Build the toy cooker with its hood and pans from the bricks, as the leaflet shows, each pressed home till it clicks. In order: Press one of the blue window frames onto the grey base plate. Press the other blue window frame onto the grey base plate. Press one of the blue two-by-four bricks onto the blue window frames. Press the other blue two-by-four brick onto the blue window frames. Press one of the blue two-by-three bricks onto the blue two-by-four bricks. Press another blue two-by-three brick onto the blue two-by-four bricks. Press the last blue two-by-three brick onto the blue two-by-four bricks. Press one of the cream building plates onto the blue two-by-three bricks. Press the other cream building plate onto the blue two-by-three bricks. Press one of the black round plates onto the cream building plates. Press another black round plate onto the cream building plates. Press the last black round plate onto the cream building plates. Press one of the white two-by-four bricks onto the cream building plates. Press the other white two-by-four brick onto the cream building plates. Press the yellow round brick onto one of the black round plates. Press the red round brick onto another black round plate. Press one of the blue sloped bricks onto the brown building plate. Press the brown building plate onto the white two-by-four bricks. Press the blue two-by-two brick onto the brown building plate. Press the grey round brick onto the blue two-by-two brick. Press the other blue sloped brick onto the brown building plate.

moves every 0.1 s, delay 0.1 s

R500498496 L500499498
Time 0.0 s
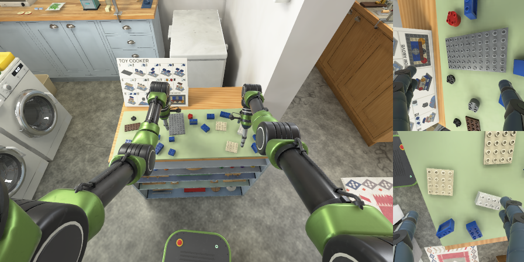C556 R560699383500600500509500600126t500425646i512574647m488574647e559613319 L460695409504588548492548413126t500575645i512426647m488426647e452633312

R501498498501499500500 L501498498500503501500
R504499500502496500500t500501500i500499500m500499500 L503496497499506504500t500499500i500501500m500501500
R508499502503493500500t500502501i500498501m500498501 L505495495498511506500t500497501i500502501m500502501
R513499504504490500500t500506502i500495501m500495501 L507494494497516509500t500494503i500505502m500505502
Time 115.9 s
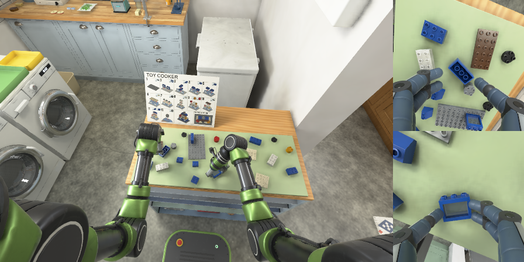C556 R526717335501600500586499551041t500467646i512524647m488527647e553655258 L452699363500600500486500599050t500534646i512467647m488467646e447657260

R500498498t500512497i500491497
R501497498t500511498
R501496499
hold
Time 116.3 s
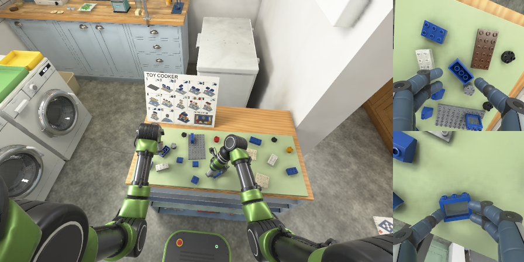C556 R526717335501600500586499551036t500471645i512523646m488525646e553656258 L452699363500600500486500599050t500534646i512467647m488467646e447657260

hold
hold
R500492499503500502500 L505496497500499500500
R500485498507500505500 L510493495500498500500
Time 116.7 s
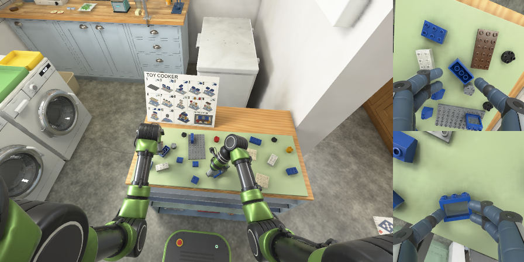C556 R526716335501600501586499551036t500471645i512523646m488525646e553656257 L453699363500600500486500599050t500534646i512467647m488467646e447657260

R501477497512500508500 L517487493500496500500
R502473496516500511500 L522483492500495500500
R502476496519500512500 L526481491500495500500
R501482496520500513500 L527481492500494500500t500496500i500504500m500504500
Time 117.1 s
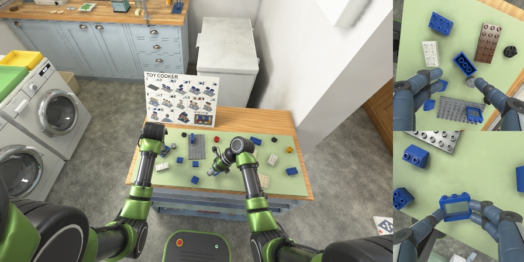C556 R526708334490598517586500551036t500471645i512523646m488525646e555657248 L459694361500600500481500598050t500534646i512467647m488467646e448657260

R499487498521500513500 L527482492500494500500t500495500i500505500m500505500
R498490500521500513500 L527482492500494500500t500495500i500505500m500505500
R496491502521500513500 L527483491500494500500i500502500m500502500
R495492502520500513500 L527485490500493500500t500494498i500505499m500504499
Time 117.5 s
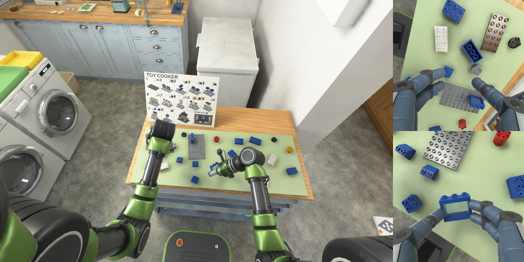C556 R525704335475588540586501551036t500471645i512523646m488525646e556657236 L468688359500600500474500597040t500529646i512471647m488472646e449657261

R494493502520500513500 L528488490499493500500t500498500i500502500m500502500
R493494503520501513500 L530491490499493500500t500500501i500501500m500501500
R493495504521501514500 L532495490500493500500t500502501
R492496505521501514500 L533498489500493500500m500499500
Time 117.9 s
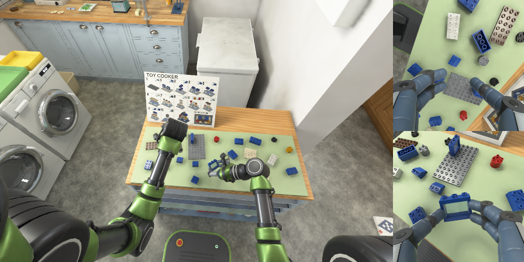C556 R523702337463572558586503551036t500471645i512523646m488525646e555657227 L478685356500600500466500594037t500528646i512474646m488474646e452656263

R492497505521501513500 L533499488500493500500
R491497505520501513500 L533499488500493500500
R491498505520500513500 L533499489500493499500
R490499506520500514500 L533500490500493499500
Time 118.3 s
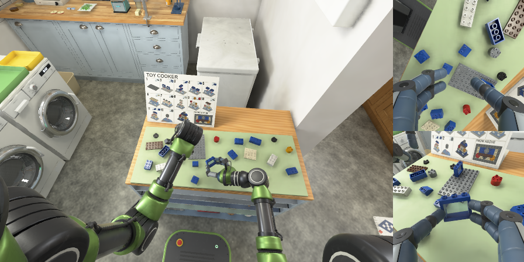C556 R519700340454550573586504551036t500471645i512523646m488525646e555656223 L489685352500600500459500591038t500528646i512474646m488473646e455656265

R489500506521500514500 L532501491500493499500
R489500507521501514500 L531502490500493500500
R488500508521501513500 L532502489499493500500
R487501508520500513500 L531503489499493500500
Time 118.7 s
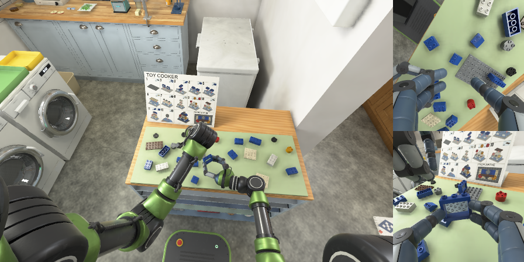C556 R516700342449527581585506552036t500471645i512523646m488525646e555656224 L499685350500600500452500588038t500528646i512474646m488473646e458655267

R489501507517500511500 L527502491500494500500
R492501505513500509500 L520501494500495500500
R495500502508500505500 L512500496
hold
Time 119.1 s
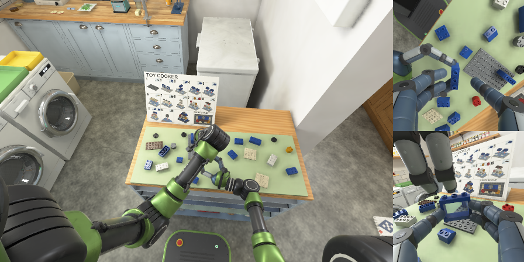C556 R512700345447504585585506553036t500471645i512523646m488525646e555657230 L507686347500600500446500584038t500528646i512474646m488473646e462654269

hold
hold
hold
hold
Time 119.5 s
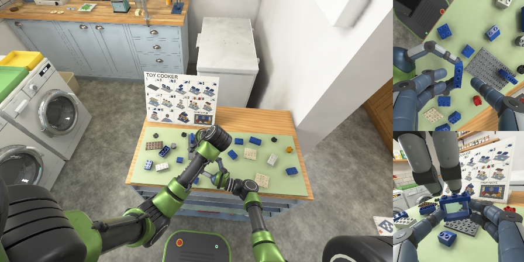C556 R512700345447502585584506553036t500471645i512523646m488525646e556657232 L508686347500600500446500584038t500528646i512474646m488473646e463654269

L500501499
L501504499
L502507499
L503509500
L502510500
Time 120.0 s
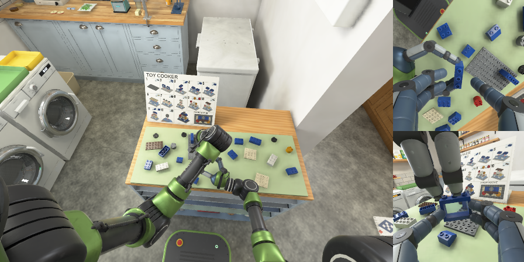C556 R512700345447502585584506553036t500471645i512523646m488525646e555657232 L509687347500600500446500584038t500528646i512474646m488473646e463654269

L501511500
L500511499
L500511498
L500509498
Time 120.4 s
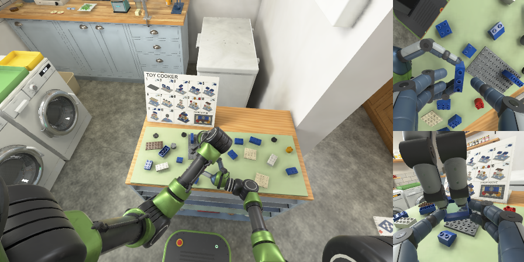C556 R512700345447502585584506553036t500471645i512523646m488525646e555657232 L509691347500600500446500584038t500528646i512474646m488473646e463654269

L499506498
L499503499
hold
hold
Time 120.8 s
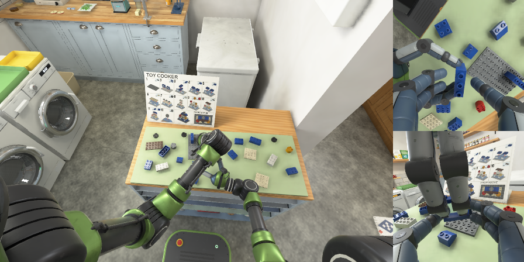C556 R512700345447502585584506553036t500471645i512523646m488525646e556657232 L509694347500600500446500584038t500528646i512474646m488473646e462654268

hold
Lt500495500i500504500m500503500
Lt500494500i500505500m500504500
Lt500494500m500504500
Lt500494500i500505500m500504500
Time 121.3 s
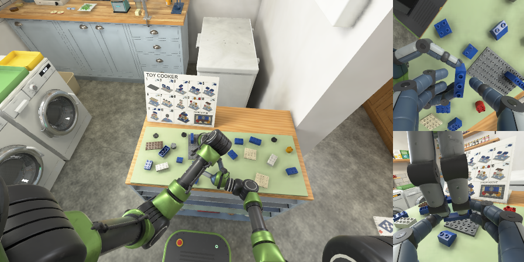C556 R512700345447502585584506553036t500471645i512523646m488525646e556657232 L509694347500600500446500584032t500525646i512476646m488475646e462654268

Lt500494500i500505500m500504500
Lt500494499m500504500
Lt500494499i500505500m500504500
Lt500497500i500505500m500504500
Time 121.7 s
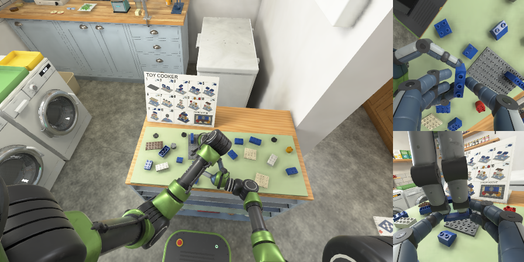C556 R512700345447502585584506553036t500471645i512523646m488525646e556657232 L509694347500600500446500584019t500517645i512482646m488480646e462654268

Lt500501500i500505500m500504500
Li500505500m500504500
Li500500499m500504500
Lm500504500
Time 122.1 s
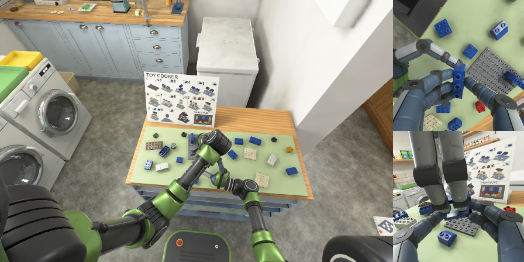C556 R512700345447502585585506553035t500471645i512524646m488523646e556657232 L509694347500600500446500584015t500517645i512485647m488484646e462654268

Lm500504500
Li500499500m500501500
Lt500496499i500503500m500502499
Lt500492497i500506499m500505498
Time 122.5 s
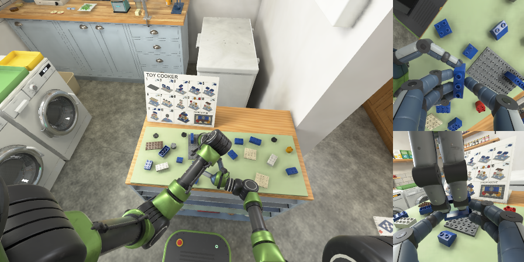C556 R512700345447502585584506553035t500471645i512524646m488523646e556657232 L509694347500600500446500584015t500517645i512484646m488487647e462654268

Lt500490496i500508497m500507497
Lt500490496i500509497m500509497
Lm500509496
Lt500490496i500509497
Lm500509497
hold
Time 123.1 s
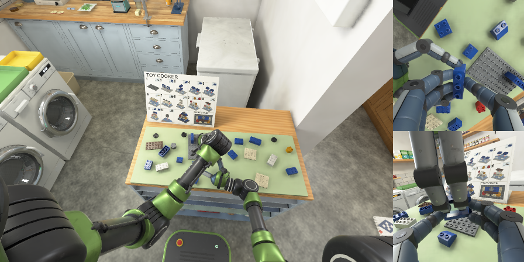C556 R512700345447502585584506553035t500471645i512524646m488523646e556657232 L509694347500600500446500584010t500514644i512487646m488488646e462654268

hold
hold
hold
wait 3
L499498500
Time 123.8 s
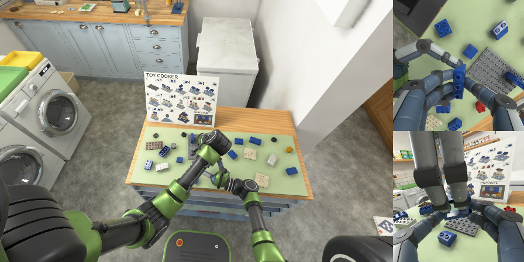C556 R512700345447502585584506553035t500471645i512524646m488523646e556657232 L509694347500600500446500584010t500514644i512487646m488488646e462654268

Ri500491498m500495499
hold
hold
Rt500505499i500495499m500498500
Rt500499500i500499500m500500499
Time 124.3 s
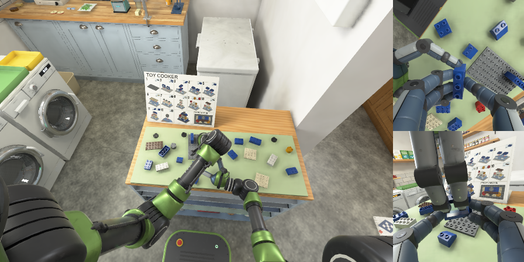C556 R512700345447502585585506553035t500471645i512524647m488523646e556657232 L509694347500600500446500584010t500514644i512486646m488488646e462654268

Rt500498500i500501500m500501500
Rt500497500i500503500m500503500
Rt500495500i500506499m500506500 Lt500492497
Rt500488500i500515499m500514500 Li500506498
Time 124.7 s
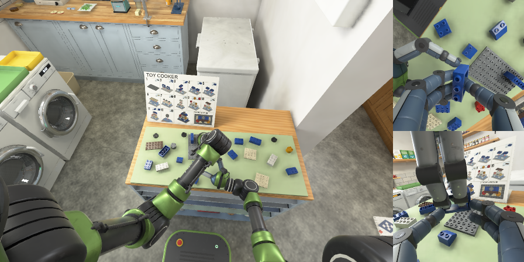C556 R512700345447502585584506553040t500469645i512526647m488525646e555657231 L509693347500600500446500584003t500510643i512490645m488491645e463654268

Ri500514500m500513501 Lm500507497
Rt500494500i500508500 Lt500497499m500505498
Rt500500501 Lt500499501i500502500m500504499
Lt500498500
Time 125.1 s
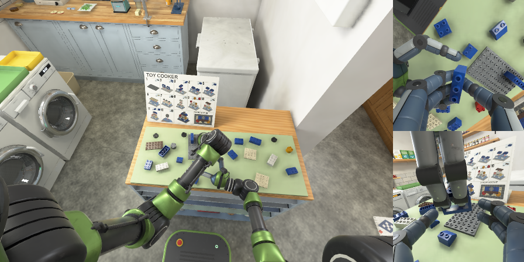C556 R512700345447502585584506553063t500459645i512539646m488538647e556657232 L509693347500600500446500584000t500509642i512491645m488492645e463654268

Rt500501500m500501500 Li500503499
Lt500496499i500504499
hold
hold
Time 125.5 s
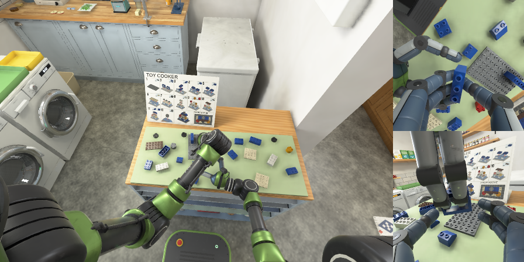C556 R512700345447502585584506553062t500460645i512539646m488539647e556657232 L509694347500600500446500584000t500509643i512492645m488492645e463654268

R502500495 Lm500505498
R505500490 Lt500495498
R510499483
R513498478 Li500504498
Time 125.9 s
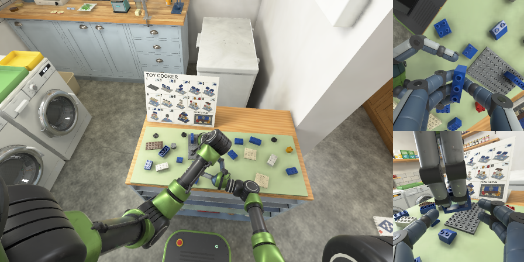C556 R513700343447502585584506553062t500460645i512539646m488539647e555657230 L509694347500600500446500584000t500509643i512492646m488492645e463654268

R513498478
R511499481
R506499488
hold
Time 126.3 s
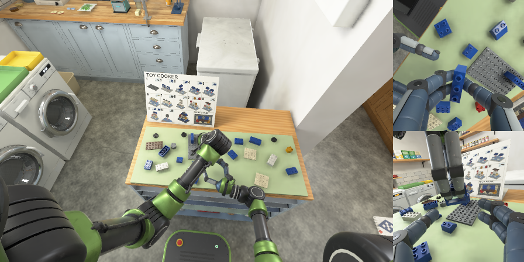C556 R518700336447502585584506553062t500460645i512539646m488539647e554656225 L509693347500600500446500584000t500509643i512492645m488492645e462654269

hold
hold
hold
R506498502496500500500 L498500500500497499500
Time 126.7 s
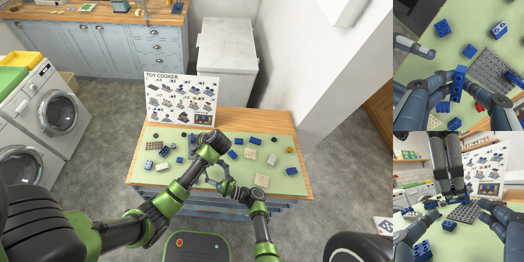C556 R518700336447502585584506553062t500460645i512539646m488539647e554656223 L509694347500600500446500584000t500509643i512492645m488492645e463654268

R514496505492500499500 L496500502500495498500
R525492510486501499500 L494501505499491497500
R532490513481501498500 L492502507498489497500
R536490515478502498500 L492503508498487497500
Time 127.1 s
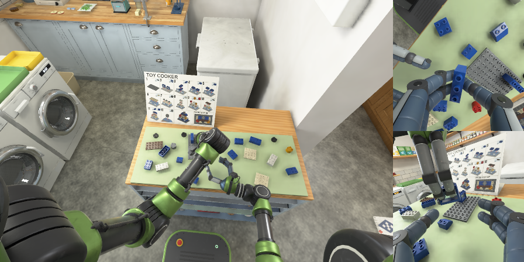C556 R523698338447512584585511552062t500460645i512539646m488539647e553656224 L508694348502600499440502580000t500509643i512492645m488492645e462654269

R537491516477503497500 L491504509498486497500
R536491517477504497500 L491505509498486497500
R535492517477504497500 L491505508498486497500
R534493517477505497500 L491505508498486497500
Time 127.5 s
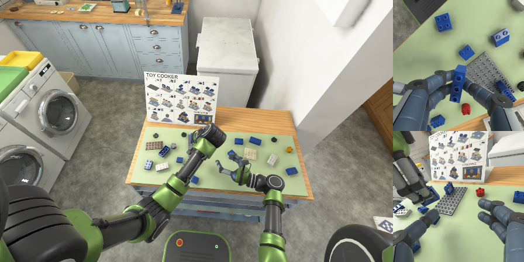C556 R536696343450535579587522545062t500460645i512539646m488539647e552657228 L505696351506600497428506570000t500509643i512492645m488492645e463653272

R533495517477505497500 L491505508498486498500
R533496519477506497500 L491506508497486498500
R533496521477507497500t500496500i500504500m500505500 L491506508497486498500
R533497521478508497500t500490500i500510500m500510500 L492507508497486498500
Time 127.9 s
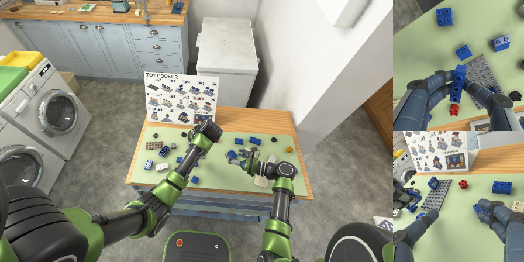C556 R547695349456557570590529533062t500460645i512539646m488539647e554657236 L503698354510599495418510557000t500509643i512492645m488492645e463652275

R531497520478508496500 L492507508498486498500
R529498520478509496500m500506500 L492507507498486498500
R527499521478509495500 L492507507498486498500
R526501522479510495500 L492507507497486499500
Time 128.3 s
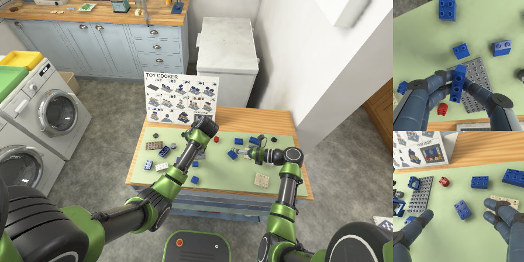C556 R559695357466577554594532514081t500450645i512549646m488548647e560657250 L500700357513599495410514540000t500509643i512492645m488492645e464651279

R525502523479510495500 L492508507497486499500
R525505523480511494500 L491508507497486500500
R525509524480511494500 L491507507498486500500
R525512524481512493500 L491508506498485500500
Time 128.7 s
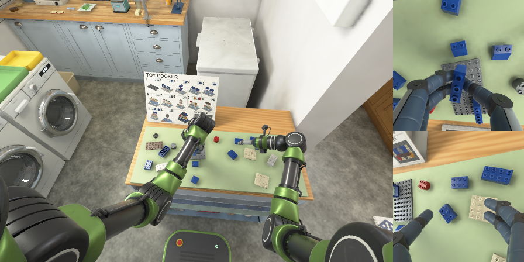C556 R568697365476590538596527495081t500450645i512549646m488549647e565654263 L497703360515599493404516525000t500509643i512492645m488492645e464649283

R526513525481512493500 L491508506498485500500
R525514526482513492500 L493509506498486500500
R524516527482513492500 L494509506498486501500
R522518528482513491500 L494511505498486501500
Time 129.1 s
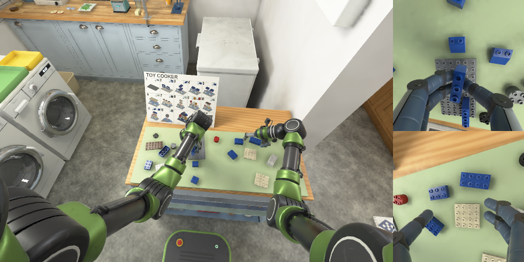C556 R577703373488597519596517476082t500450645i512549646m488549647e570648277 L495707362516599494402516508000t500509643i512492645m488492645e465647287

R520518528483513491500 L495511505498486501500
R516516524486511492500 L495511504498488501500
R511514519490509493500 L495509503498491501500
R506508511 L496505501499494500500
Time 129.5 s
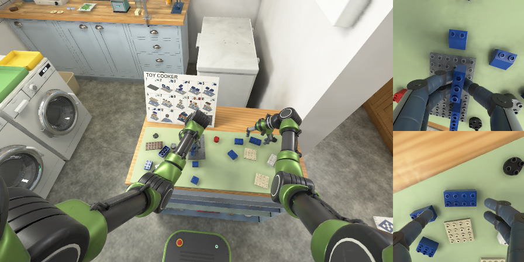C556 R584709381498600502592503462082t500450645i512549646m488549647e573639292 L493711364515599493401515493000t500509643i512492645m488492645e465645290

R503503504498503497500
hold
hold
R499499499500500500500 L499499499
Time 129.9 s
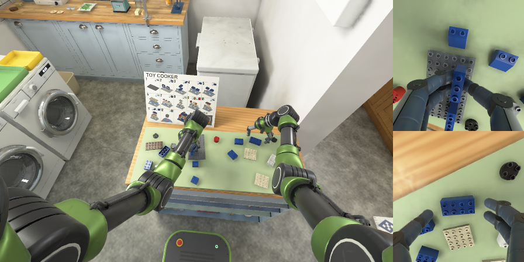C556 R585710383501600500591499459082t500450645i512549646m488549647e574637295 L493711364516599493402515490000t500509643i512492645m488492645e465645291

hold
hold
hold
L500500499
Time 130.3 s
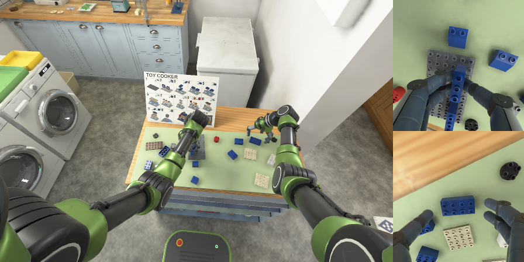C556 R585711383500600500591500459082t500450645i512549646m488549647e574637295 L493711364516599493402515490000t500509643i512492645m488492645e465645291

L500502499
L501503499
L501503500
L501502500
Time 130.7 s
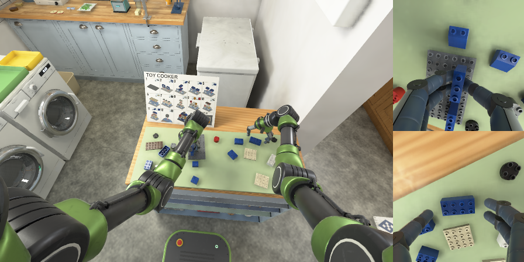C556 R585710383500600500591500460082t500450645i512549646m488549647e574637295 L493712364516599493402515490000t500509643i512492645m488492645e465645291

hold
hold
hold
L499499499501500500500
hold
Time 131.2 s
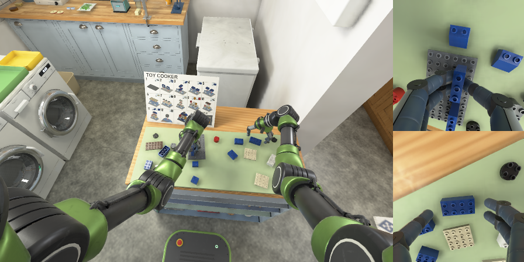C556 R585710383500600500591500460082t500450645i512549646m488549647e574637295 L494713364516599493402515490000t500509643i512492645m488492645e466645291

L498501499
L498502499501500500500
L498503499
L499503499
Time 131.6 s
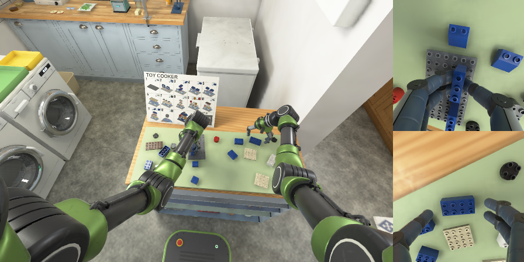C556 R585711383500600500591500460082t500450645i512549646m488549647e574637295 L493713364515599494402515490000t500508643i512493645m488493645e465645291

hold
hold
Lt500497499i500503499
Lt500496499m500504499
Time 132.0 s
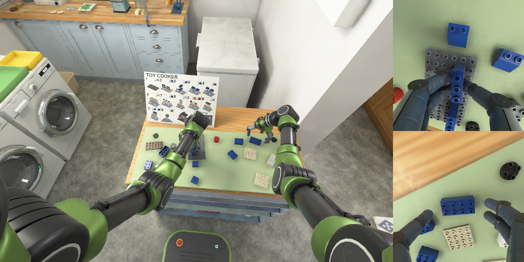C556 R585710383500600500591500460082t500450645i512549646m488549647e574637295 L494714365515599495402515490000t500506642i512494644m488494644e466645291

Lt500496498i500504499
Lt500495498i500504499m500505499
L499500499500501500500t500495498i500505498m500506498
L499500499500502501500
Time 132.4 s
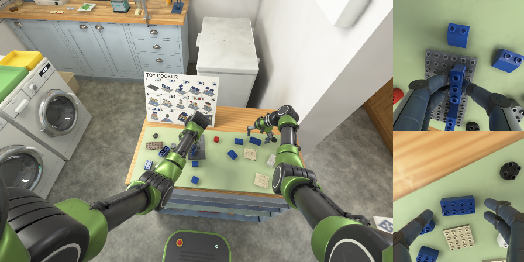C556 R585710383500600500591500460082t500450645i512549646m488549647e574637295 L494714364515599495402515490000t500504642i512494645m488495645e466645291

L499499499500504501500t500495499i500506498
L499498499500507501500
L499498499500507501500t500495498i500507498m500505498
L499500499501506501500m500506498
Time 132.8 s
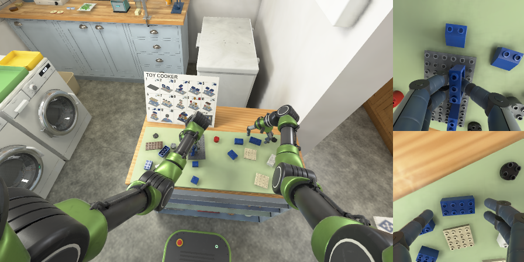C556 R585710383500600500591500460082t500450645i512549646m488549647e574637295 L493714364514599493401514497000t500504642i512495645m488497645e466645291

L499501499501504501500t500494497
Li500507497
L499501498500501500500
L499500498
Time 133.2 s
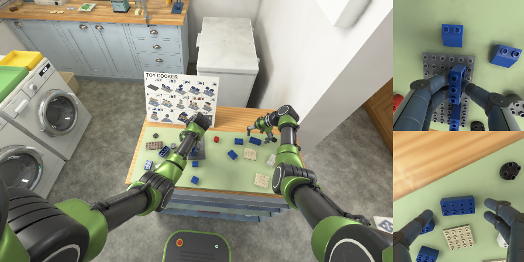C556 R585710383500600500591500460082t500450645i512549646m488549647e574637295 L493714364513599494401513500000t500503642i512495645m488496645e466645290

hold
hold
L499499500500500496500
L499499500500499492500
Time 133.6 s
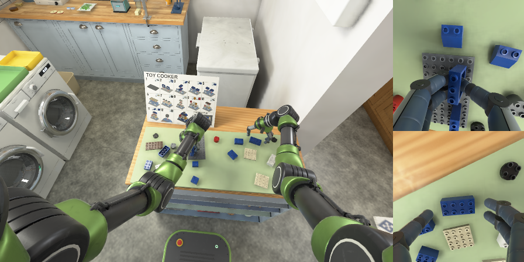C556 R585710383500600500591500460082t500450645i512549646m488549647e574637295 L493714364514599494401514501000t500503642i512495645m488496646e466646290

L498499501500499489500
L497498501500499489500
L498498501501499492500
hold
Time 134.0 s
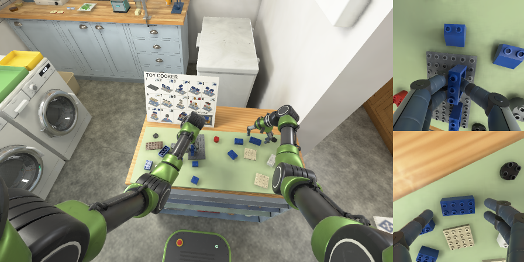C556 R585710383500600500591500460082t500450645i512549646m488549647e574637295 L493714365525597494403525499000t500503642i512495645m488496646e463647289

L499499499
hold
hold
L499499499500500499500
hold
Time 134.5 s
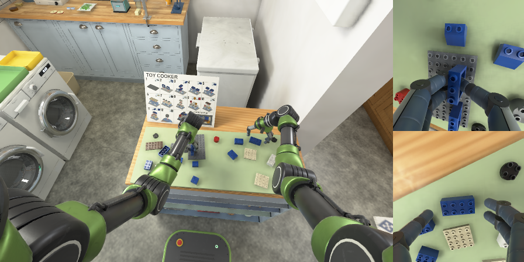C556 R585710383500600500591500460082t500450645i512549646m488549647e574637295 L493714365526596494404526499000t500503642i512495645m488496646e462647288

L498500498500500498500
L498500498500500497500
L499501498500500497500
L499502499500500497500
